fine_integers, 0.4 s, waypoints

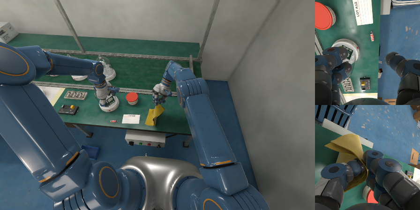R 501 58 217, -58 38 -72, -19 80 57, 0, tips 0 -15 115, 16 2 117, -17 2 116. L 459 332 267, 0 0 -100, -100 0 0, 56, tips 0 40 116, 15 -39 117, -15 -38 117. Camera 52 7 850, 56 6 -83, 10 -99 0
50123,5839,21665,4887,-24563,-7067,0,0,-1453,11472,1624,216,11672,-1680,177,11641,45945,33215,26735,-22203,22222,-83,5603,0,4003,11590,1512,-3895,11702,-1522,-3824,11720

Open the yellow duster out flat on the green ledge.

50053,363,15720,3676,-25040,-7409,0,0,-1143,11356,1530,-155,11466,-1535,-59,11536,45934,33203,26747,-22201,22221,-82,5635,0,4025,11593,1520,-3903,11696,-1501,-3868,11705
